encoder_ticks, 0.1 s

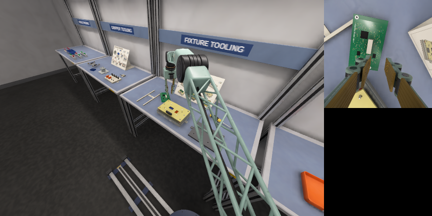R joints -33 68 39 0 76 -3, 927 580 952, -3 -3 -100, 59 -81 1, 36. Torso joints 155. Camera 55 246 1590, 66 32 -68, 44 -90 0
1672,2823,2489,2042,2908,2016,36,155

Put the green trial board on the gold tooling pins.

1668,2822,2494,2084,2853,2035,36,155
